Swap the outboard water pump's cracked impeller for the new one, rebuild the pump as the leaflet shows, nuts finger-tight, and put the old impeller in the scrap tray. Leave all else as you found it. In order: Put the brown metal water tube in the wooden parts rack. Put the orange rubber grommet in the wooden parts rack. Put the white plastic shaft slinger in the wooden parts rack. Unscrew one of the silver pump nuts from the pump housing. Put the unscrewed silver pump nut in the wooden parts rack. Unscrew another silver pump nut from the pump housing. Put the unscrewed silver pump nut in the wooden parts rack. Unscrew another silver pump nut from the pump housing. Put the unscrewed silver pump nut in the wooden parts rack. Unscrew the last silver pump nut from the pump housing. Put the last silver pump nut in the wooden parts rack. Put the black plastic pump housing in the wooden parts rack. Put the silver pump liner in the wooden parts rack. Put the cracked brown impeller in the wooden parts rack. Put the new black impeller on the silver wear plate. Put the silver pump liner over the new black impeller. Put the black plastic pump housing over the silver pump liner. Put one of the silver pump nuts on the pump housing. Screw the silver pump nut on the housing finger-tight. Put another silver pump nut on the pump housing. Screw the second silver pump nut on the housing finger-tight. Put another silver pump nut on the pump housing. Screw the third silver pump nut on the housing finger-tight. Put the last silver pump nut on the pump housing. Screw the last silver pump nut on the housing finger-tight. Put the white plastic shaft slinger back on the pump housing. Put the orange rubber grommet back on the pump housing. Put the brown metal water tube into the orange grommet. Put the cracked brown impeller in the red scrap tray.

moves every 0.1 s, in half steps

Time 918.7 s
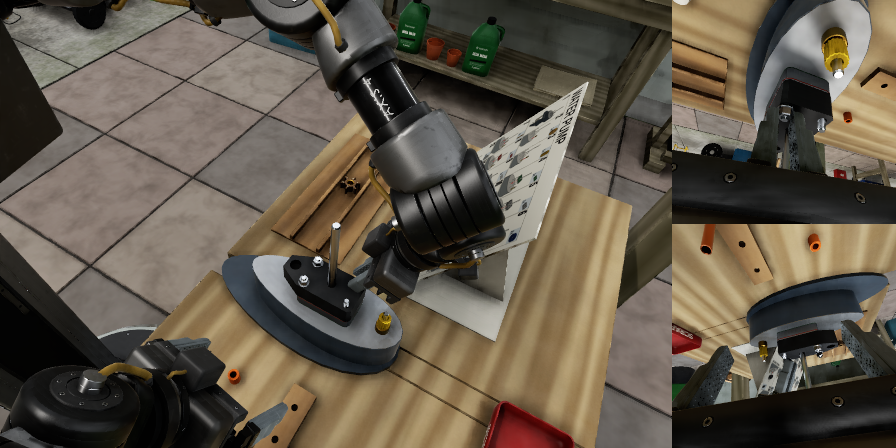C551 R477621292535581547420500559110e429587210 L512633333457588518461500408012e493539352

L502500502500542500500
L502500502500542500500
L502500502500542500500
L502500502500542500500
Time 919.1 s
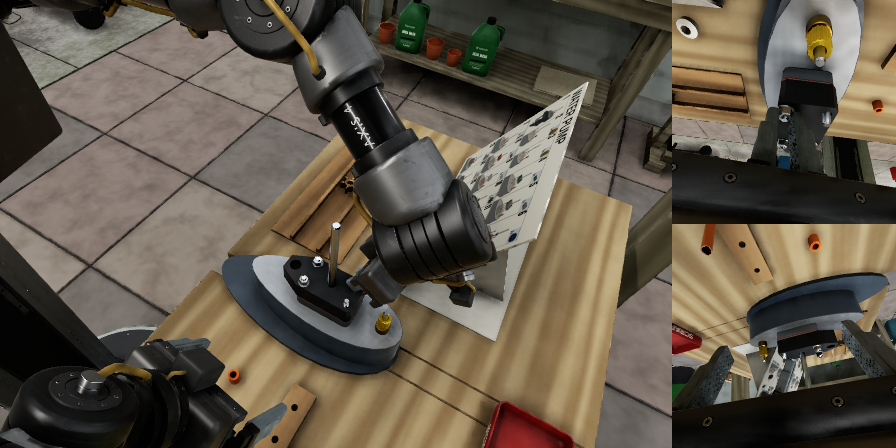C551 R477621292535581547420500559110e429587210 L512633333464588530436500423012e490541345

L504500503500542500500
L504500503500542500500
L504500503500540500500
L504500501500526500500
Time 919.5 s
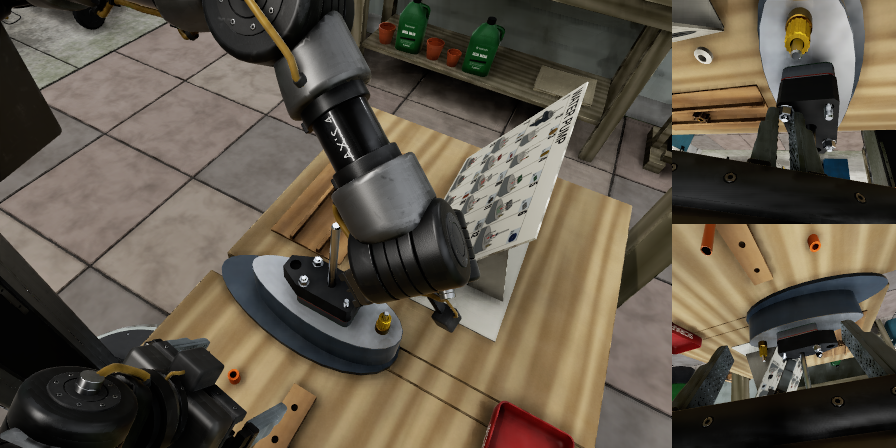C551 R477621292535581547420500559110e429587210 L513633334474588539416500445012e489539342

hold
hold
L504500501500500500514
L504500501500500500510
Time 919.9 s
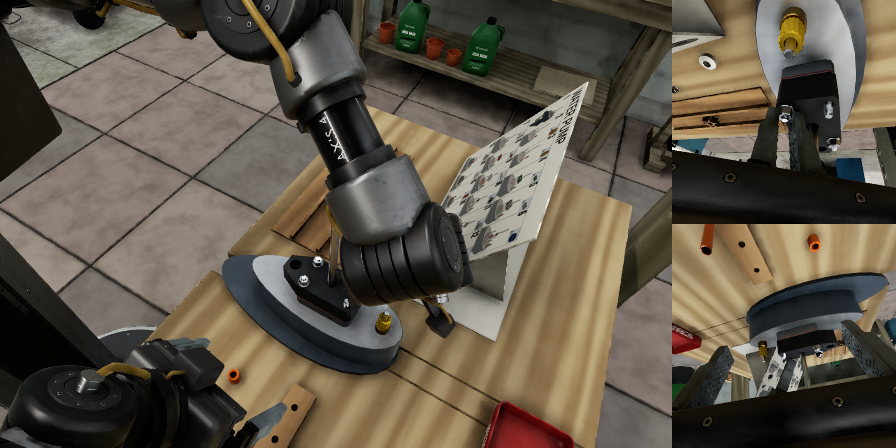C551 R477621292535581547420500559110e429587210 L513633334476588541414500449012e488539342

hold
L502500500
L498500500500496500500
L496498499500484500500
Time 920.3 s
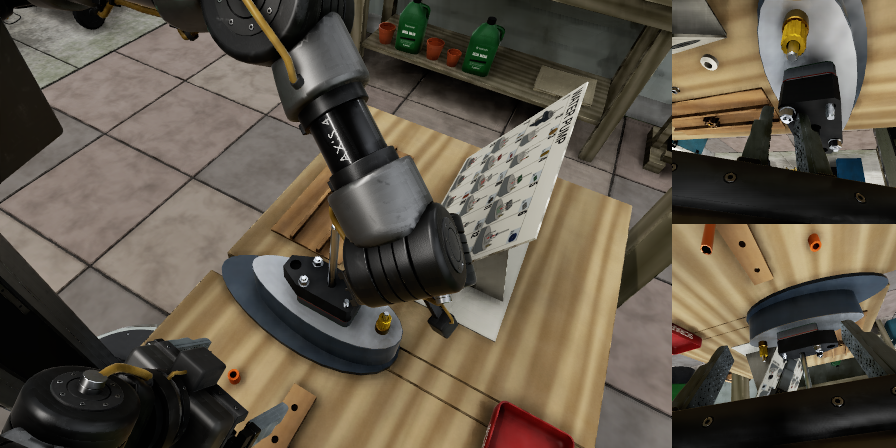C551 R477621292535581547420500559110e429587210 L513633334476588541414500449022e488539342

L496498499500468500500
L498500500500460500500
L500502500500456500500
L498502498500458500500e511508518
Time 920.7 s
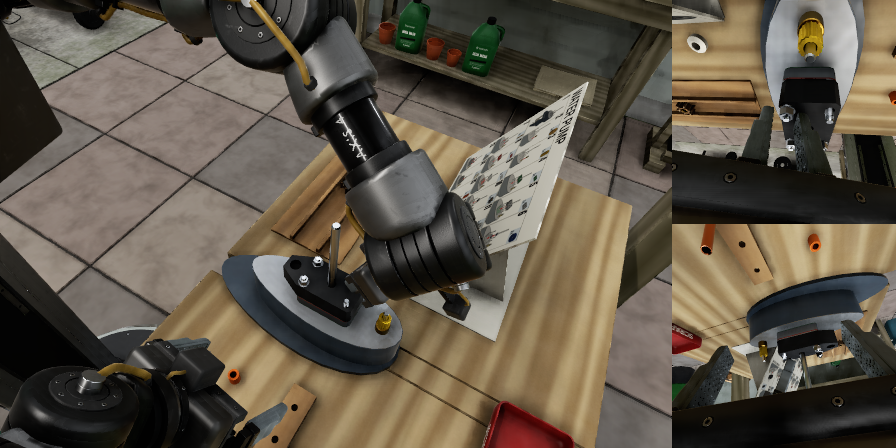C551 R477621292535581547420500559110e429587210 L513633334466588533430500429022e490542344

L497500495500458500500
L498498498500458500500e514498526
L498500498500458500500
L500500500500458500500
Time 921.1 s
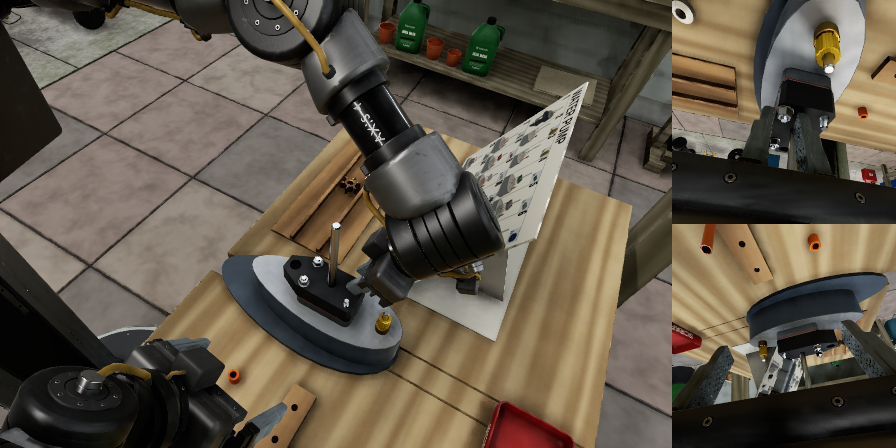C551 R477621292535581547420500559110e429587210 L513633333458588522454500411022e492543349

L500500498498458500500e517500547
L500498500498458500500
L498498500500458500500
L498498500500458500500
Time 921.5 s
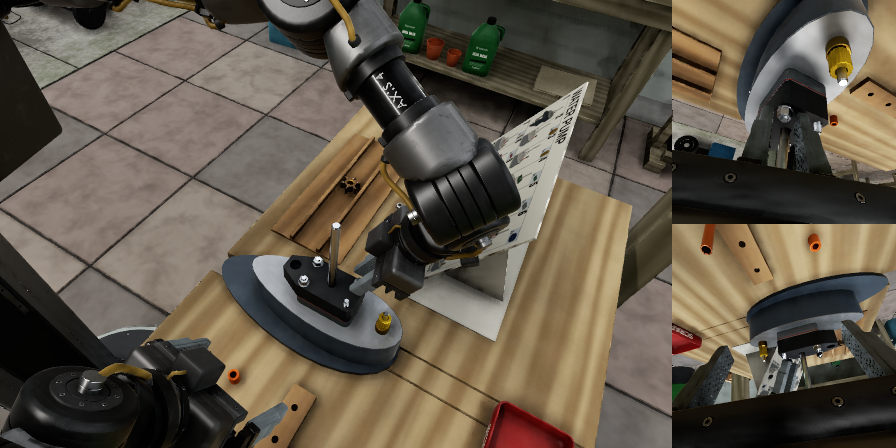C551 R477621292535581547420500559110e429587210 L513633333454588508482500402022e496543359

L500500498500458500500
L500500498500458500500e515502563
L500500498500458500500
L500498498500456500500e511500571
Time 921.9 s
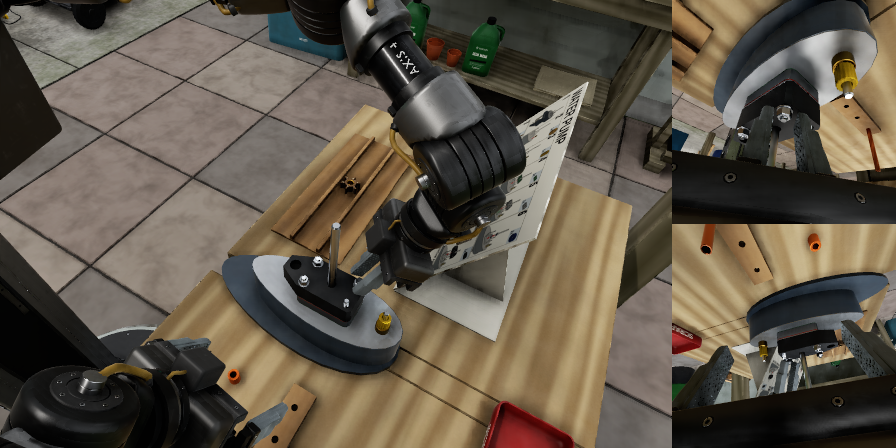C551 R477621292535581547420500559110e429587210 L513633332453588495512500401022e499544371

L498498498498458500500
L500498498498458500500
L502500498500458500500
L502500498500458500500
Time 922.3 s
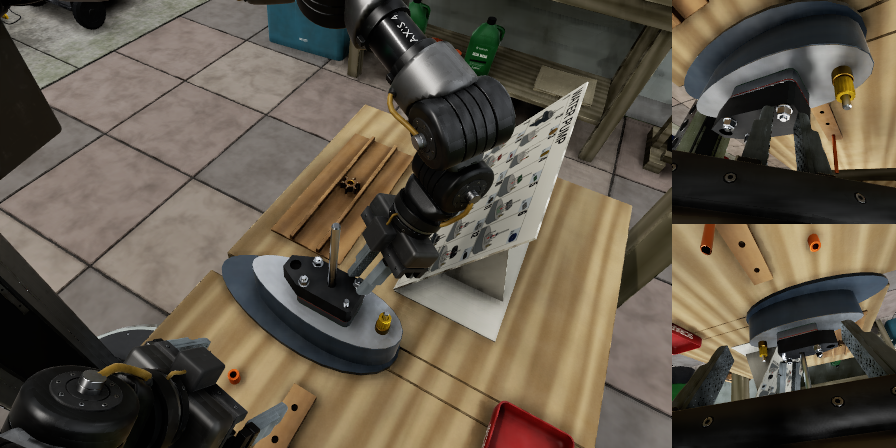C551 R477621292535581547420500559110e429587210 L513633332457588481541500409022e500546385

L500500498500458500500
L500500500500458500500
L500500500498458500500
L502498498498458500500
